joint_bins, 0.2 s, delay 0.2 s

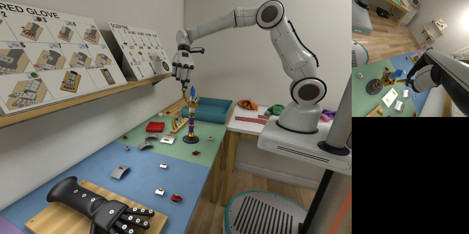R joints -7 27 78 -1 114 -168, 577 194 1095, 7 13 -99, -65 76 5, 0, tips 21 54 176, 23 77 178, 9 64 89, -14 60 80, -31 59 73. Torso joints 534. Base. Camera 94 922 1281, 55 -75 -37, -80 -59 0

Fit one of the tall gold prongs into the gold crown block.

128 128 128 128 128 128 0 128 128 128 128 128 128 128 128 128 128 128 128 128 128 128 128 128 128 128
